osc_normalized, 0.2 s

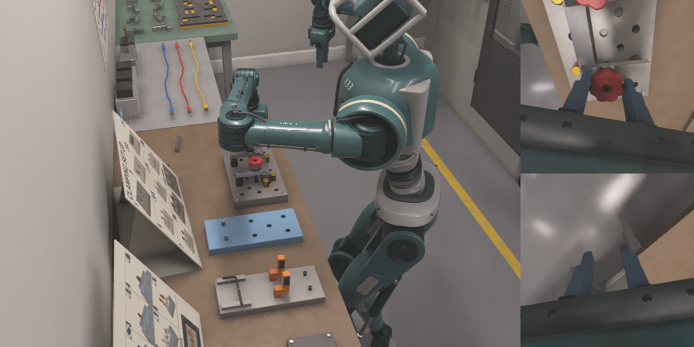R 267 -347 227, 0 0 -100, 15 99 0, 35. L 419 -8 107, 0 0 -100, 99 12 0, 40. Base. Camera -68 1483 1108, 24 -78 -58, -96 -27 -3

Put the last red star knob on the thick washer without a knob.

[0.000, 0.000, 0.000, 0.000, 0.000, 0.000, 0.36, 0.004, -0.005, -0.001, 0.001, -0.001, -0.664, 0.46, 0.000, 0.000, 0.000]
